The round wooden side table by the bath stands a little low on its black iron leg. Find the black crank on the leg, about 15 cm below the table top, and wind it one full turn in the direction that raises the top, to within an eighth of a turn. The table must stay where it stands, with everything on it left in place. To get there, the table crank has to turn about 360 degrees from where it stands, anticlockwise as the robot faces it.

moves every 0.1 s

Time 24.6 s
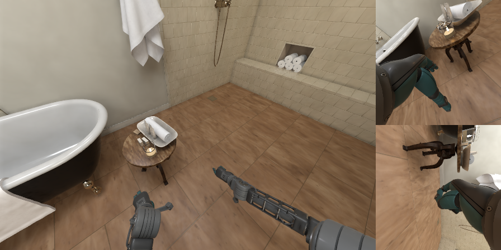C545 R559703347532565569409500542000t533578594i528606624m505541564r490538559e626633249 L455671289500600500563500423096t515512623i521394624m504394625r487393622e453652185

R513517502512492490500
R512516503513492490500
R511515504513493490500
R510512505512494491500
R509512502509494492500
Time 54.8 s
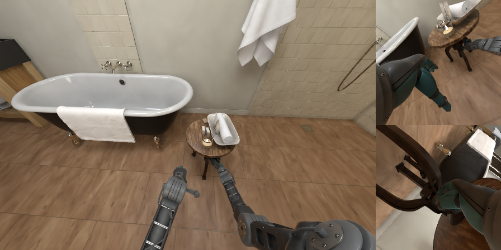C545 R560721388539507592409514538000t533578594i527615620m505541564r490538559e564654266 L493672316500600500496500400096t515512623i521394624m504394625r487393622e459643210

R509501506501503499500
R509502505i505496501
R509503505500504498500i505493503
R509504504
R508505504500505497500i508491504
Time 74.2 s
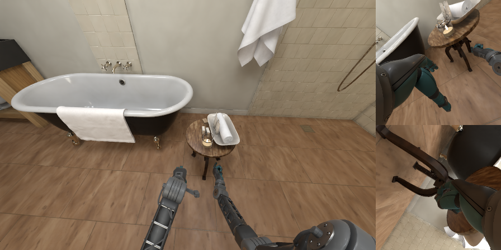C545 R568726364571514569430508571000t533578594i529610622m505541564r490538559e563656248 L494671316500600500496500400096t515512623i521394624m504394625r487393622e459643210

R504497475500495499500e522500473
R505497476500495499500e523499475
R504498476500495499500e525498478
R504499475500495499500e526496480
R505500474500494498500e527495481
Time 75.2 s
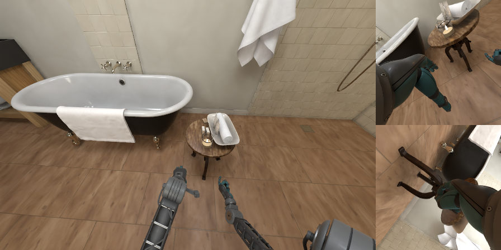C545 R572725339558512580419510557000t533578594i529610622m505541564r490538559e587652226 L494672316500600500496500400096t515512623i521394624m504394625r487393622e459643210

hold
hold
hold
hold
hold
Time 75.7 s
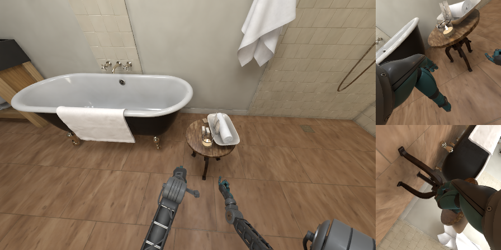C545 R572725339558512580419510558000t533578594i529610622m505541564r490538559e587652226 L494671316500600500496500400096t515512623i521394624m504394625r487393622e459643210

R501500500
hold
hold
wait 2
Rt500494508i499500500m500499504r500499500
Rt497473524i496498502m500500524r500495512
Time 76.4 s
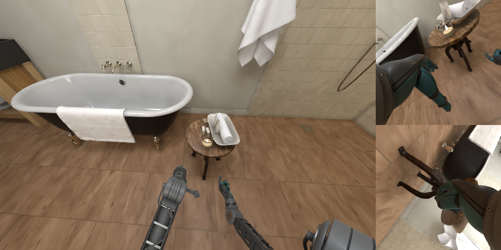C545 R572725339558512580419510558000t533577595i528610622m505540564r490538559e587652226 L494671316500600500496500400096t515512623i521394624m504394625r487393622e459643210

Rt490436532i494497502m499526553r499508544
Rt487425522i494496502m499559555r498545561
Rt486439508m499558537r498571548
Rt490463497m500539511r498563520
Rt494483496m500519500r499528502
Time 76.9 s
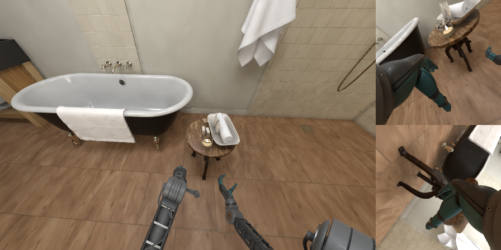C545 R572725339558512580419510558091t518495625i522606624m504596626r488596623e587652226 L494671316500600500496500400096t515512623i521394624m504394625r487393622e459643210

Rm500510499r500511498
Rr500504499
hold
hold
hold
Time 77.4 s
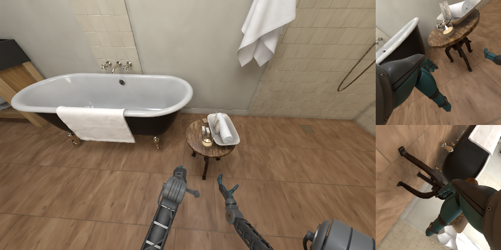C545 R572725339558512580419510558096t515488623i521606624m504606625r488606622e587652226 L494671316500600500496500400096t515512623i521394624m504394625r487393622e459643210

hold
hold
hold
hold
hold
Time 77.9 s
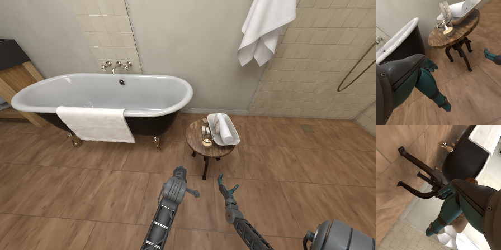C545 R572725339558512580419510558096t515488623i521606624m504606625r488607621e587652226 L494671316500600500496500400096t515512623i521394624m504394625r487393622e459643210

hold
hold
hold
hold
hold
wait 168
done
